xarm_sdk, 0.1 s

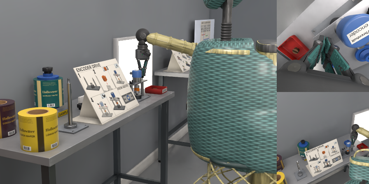R 558 -647 155, 1 1 -100, 90 43 1, 3. Camera 16 1579 519, 24 -95 -21, -97 -25 0
arm.set_servo_cartesian([558.2, -646.5, 154.6, 179.4, -0.2, 115.4])
arm.set_gripper_position(24)

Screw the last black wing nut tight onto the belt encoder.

arm.set_servo_cartesian([559.7, -649.1, 152.0, 179.5, -0.2, 115.3])
arm.set_gripper_position(0)
